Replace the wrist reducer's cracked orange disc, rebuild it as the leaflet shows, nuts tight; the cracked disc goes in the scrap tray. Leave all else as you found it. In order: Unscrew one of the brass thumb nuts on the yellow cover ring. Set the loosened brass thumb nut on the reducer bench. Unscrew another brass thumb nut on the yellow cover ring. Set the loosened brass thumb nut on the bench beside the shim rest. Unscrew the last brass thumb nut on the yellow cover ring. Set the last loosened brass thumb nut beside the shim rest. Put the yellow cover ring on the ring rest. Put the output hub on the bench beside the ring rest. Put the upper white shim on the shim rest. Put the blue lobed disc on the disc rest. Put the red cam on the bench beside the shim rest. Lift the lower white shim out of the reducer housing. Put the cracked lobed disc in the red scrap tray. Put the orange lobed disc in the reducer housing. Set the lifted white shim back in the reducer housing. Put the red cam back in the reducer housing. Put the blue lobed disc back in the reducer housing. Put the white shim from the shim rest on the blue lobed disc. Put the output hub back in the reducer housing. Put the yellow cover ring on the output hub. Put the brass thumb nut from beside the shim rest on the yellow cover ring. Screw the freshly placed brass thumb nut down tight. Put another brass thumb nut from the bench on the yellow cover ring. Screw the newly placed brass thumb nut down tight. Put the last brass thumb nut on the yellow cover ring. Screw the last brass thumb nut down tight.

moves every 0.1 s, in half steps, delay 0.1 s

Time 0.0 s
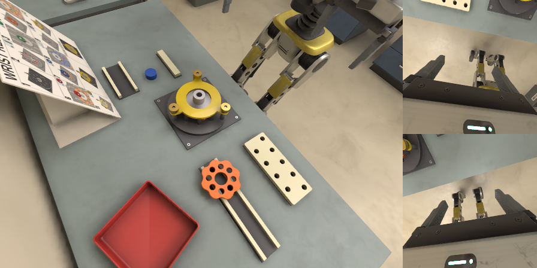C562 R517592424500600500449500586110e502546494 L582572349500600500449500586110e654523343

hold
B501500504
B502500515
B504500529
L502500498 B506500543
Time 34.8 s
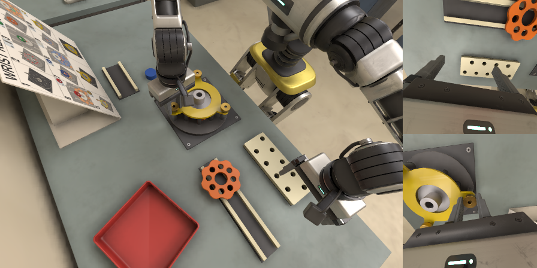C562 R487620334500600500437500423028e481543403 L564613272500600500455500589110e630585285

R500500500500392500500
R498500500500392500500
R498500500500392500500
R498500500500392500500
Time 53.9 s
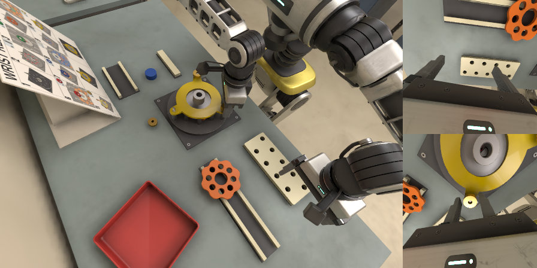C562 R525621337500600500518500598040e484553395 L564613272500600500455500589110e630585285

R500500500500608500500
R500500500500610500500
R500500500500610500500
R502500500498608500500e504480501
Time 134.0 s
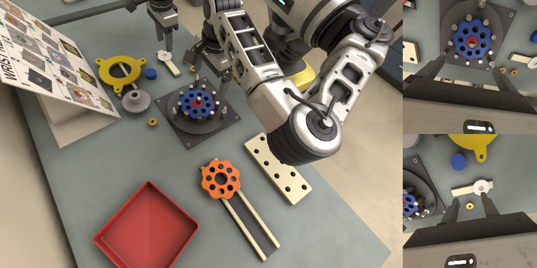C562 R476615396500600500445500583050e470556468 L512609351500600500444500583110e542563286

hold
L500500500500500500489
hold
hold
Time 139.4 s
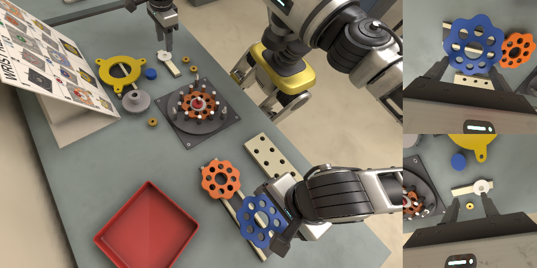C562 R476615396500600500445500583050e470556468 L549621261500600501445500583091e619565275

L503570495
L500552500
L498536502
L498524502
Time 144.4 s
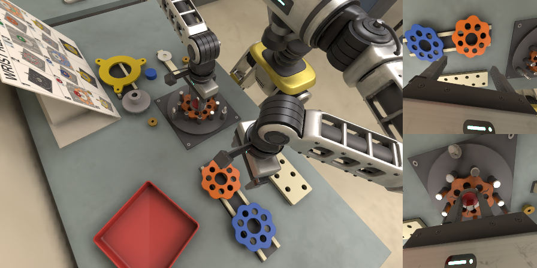C562 R505630347500600500445500583035e473562410 L532613290500600500478500597099e601565270

R500500500500500500490
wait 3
R500482500
R500462500
R500452500
R499450504
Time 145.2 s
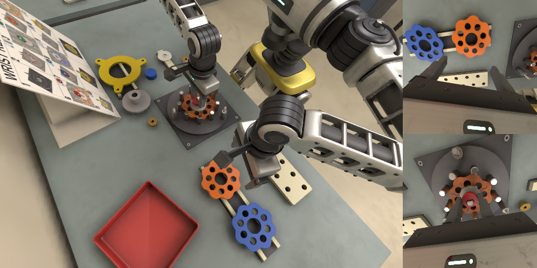C562 R505623347500600500445500583035e473558411 L532613290500600500478500597099e601565270

R490448518
R481450539
R469468563
R458486583
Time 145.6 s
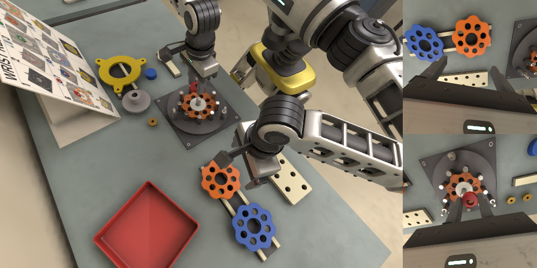C562 R500613355500600500444500583035e470553420 L532613289500600500478500597099e601565270

R455498590
R455500590e486496599
R455502590
R455504588
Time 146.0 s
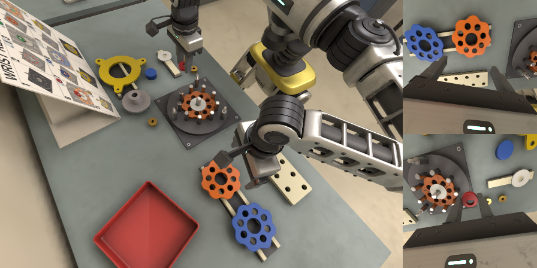C562 R490613375500600499444501583035e466553443 L532613290500600500478500597099e601565270

R459524581
R466546568
R480564543
R492572517
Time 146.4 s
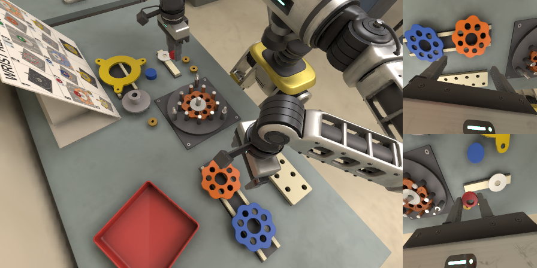C562 R483622390500600500444500583035e467559459 L532613290500600500478500597099e601565270

R498564502
R500548500e498518491
R500534500e499508496 Le500502498
R500522500
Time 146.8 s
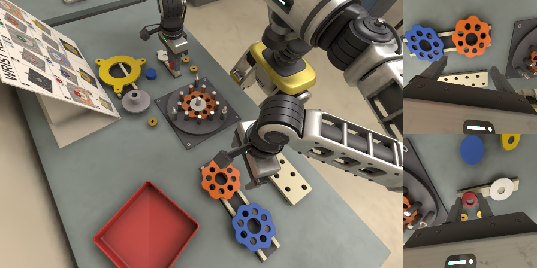C562 R483633390500600500445500583035e467564458 L532613290500600500478500597099e601564270

R500510500
hold
hold
hold
R500500500500500500515
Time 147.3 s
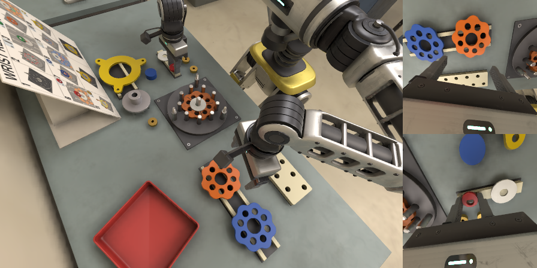C562 R483635390500600500445500583035e467564458 L532613290500600500478500597099e601565270

hold
hold
hold
R500488500
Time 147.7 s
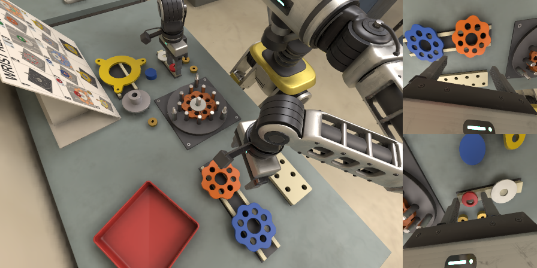C562 R483635390500600500445500583050e467564458 L532613290500600500478500597099e601565270

R500466500
R503440495500500500515
R505418487
R516422467
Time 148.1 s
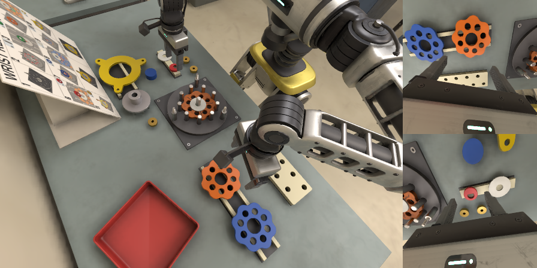C562 R484622389500600500445500583065e467559458 L532613290500600500478500597099e601565270

R533450438
R544476416
R548492408e500486391
R548498408e508492395
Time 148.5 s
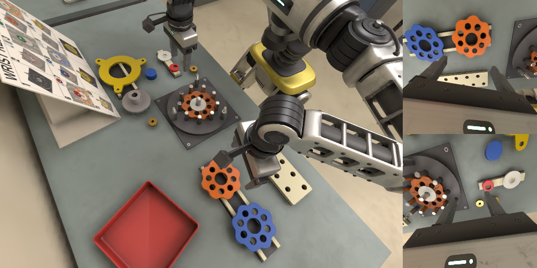C562 R492615372500600500445500583065e466554439 L532613289500600500478500597099e601565270

R548500408e515498397
R546502414e521500406
R540502425
R530500441
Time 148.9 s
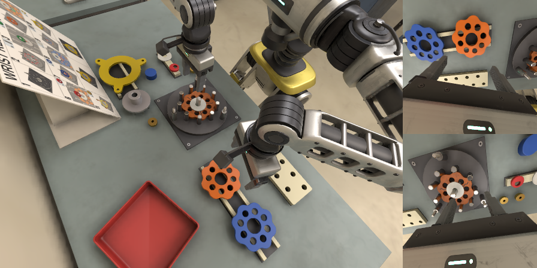C562 R502615353500600501445500583065e470554417 L532613290500600500478500597099e601565270

R522500460
R512500476
hold
R500500498
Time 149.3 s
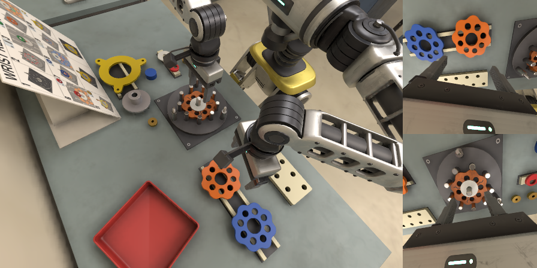C562 R505615347500600500445500583065e473554411 L532613290500600500478500597099e601565270

hold
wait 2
R500518500
R500536500
R500546500
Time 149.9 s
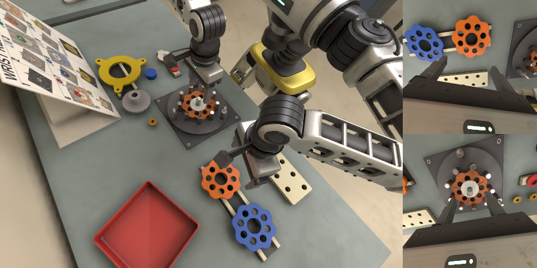C562 R505618347500600500445500583065e473556411 L532613290500600500478500597099e601565270

R500548500
R500542500
R500534500
R500526500
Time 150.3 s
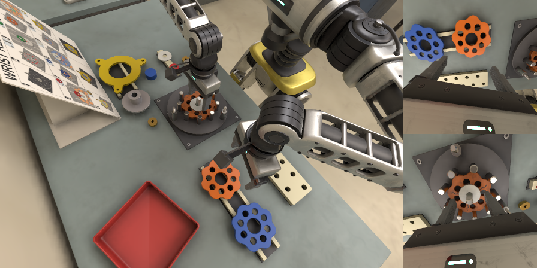C562 R505628347500600500445500583065e473561410 L532613290500600500478500597099e601565270

R500520500
R500510500
hold
hold
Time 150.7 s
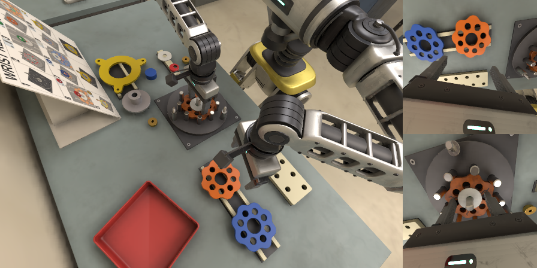C562 R505631347500600500445500583065e473563410 L532613290500600500478500597099e601565270

R500500500500500500460
R500500500500500500460
R500500500500500500460
R500500500500500500490
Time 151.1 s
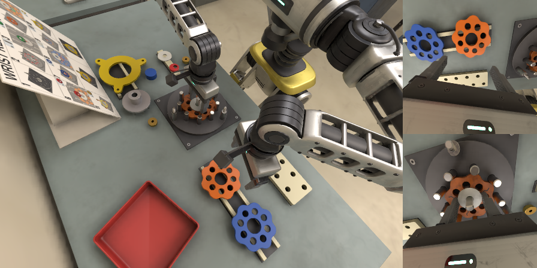C562 R505631347500600500445500583053e473563410 L532613290500600500478500597099e601565270

R500500500500500500490
R500500500500500500490
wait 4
R500478500
R500454500
R500440500
R496436507
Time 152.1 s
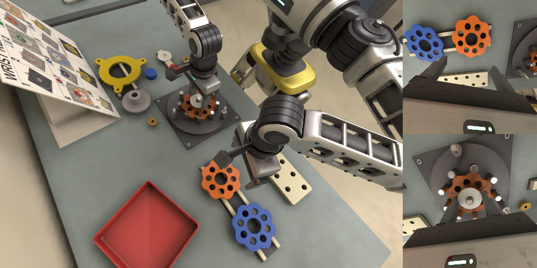C562 R505623347500600500445500583053e473558411 L532613290500600500478500597099e601565270

R479444530
R460458557 L497500503
R450476577 L486500524
R446492584e476492597 L473502547
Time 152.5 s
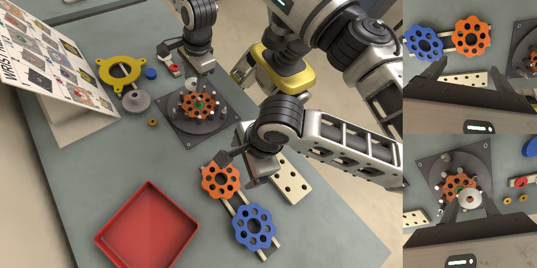C562 R498613358500600499445501583053e468554424 L530613292500600500478500597099e599565270

R444500586e484496597 L460502569
R444502586e490504598 L450502583
R444500584e498504600 L447504588e404510509
R444500582 L445504590e399508512
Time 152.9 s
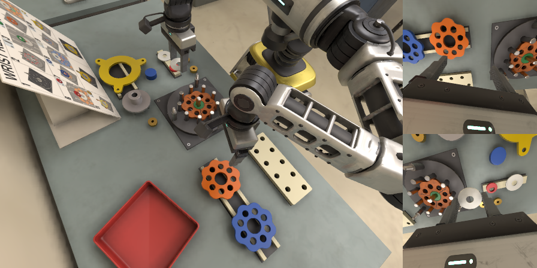C562 R485613377500600499444501583053e466554447 L520614309500600499478501597099e580566270

R452500573 L447504590e396506523
R459500562 L447500588
R469500546 L447504588
R481502530 L447506586
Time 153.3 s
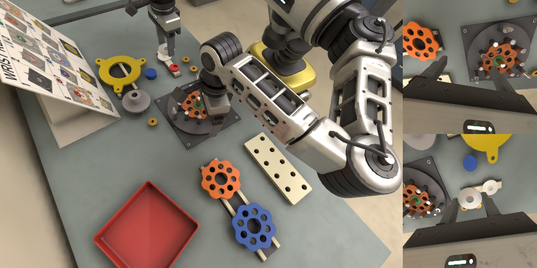C562 R476613391500600500445500583053e468555463 L508615329501600499477501597099e557567277

R491500514 L453502580
L460500567
L470502551
L480502534
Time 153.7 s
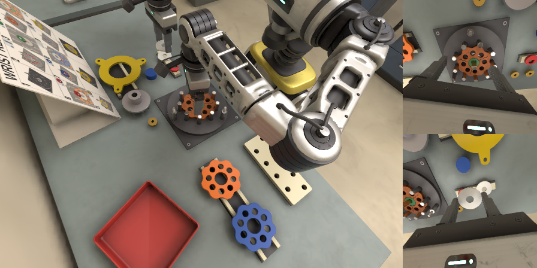C562 R475613393500600500444500583053e469555465 L499615344501600499477501597099e542567287

L490500516
hold
L498500500
hold
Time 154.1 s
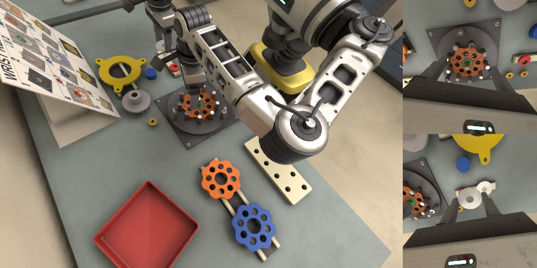C562 R475613393500600500445500583053e469555465 L498615346500600500477500597099e540567288

hold
hold
L500520500
L500542500
R498500500 L500552500
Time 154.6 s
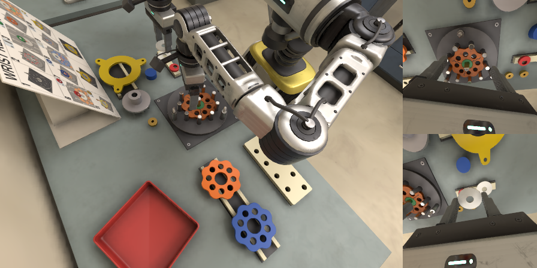C562 R475613393500600500445500583053e469555465 L498618346500600500478500597099e540570288

L500554500
L500548500
L500540500
L500530500
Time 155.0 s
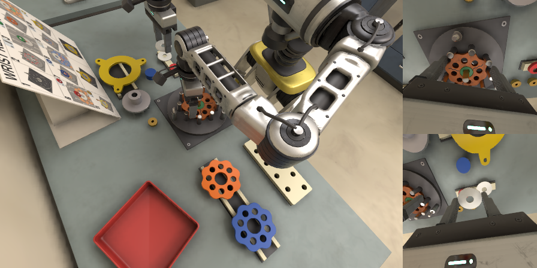C562 R475613393500600500445500583053e469555465 L498629346501600500478500597099e541575288

L500522500
L500512500
hold
hold
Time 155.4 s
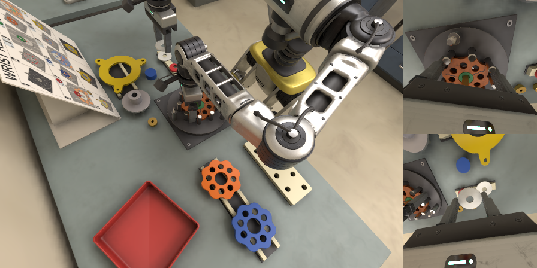C562 R475613393500600500445500583053e469555465 L498634346500600500478500597099e541577289

L500500500502500500460
L500500500502500500460
L500500500500500500490
L500500500500500500490
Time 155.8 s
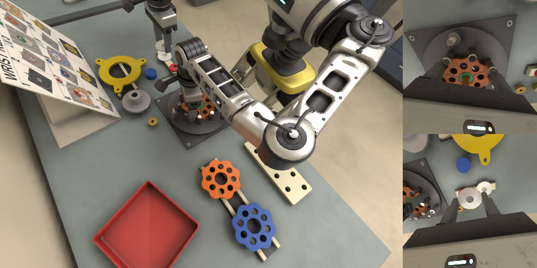C562 R475613393500600500445500583053e469555465 L498634346500600500478500597092e541577288

L500500500500500500490
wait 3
L500482500
L500462500
L500450500
L500448500
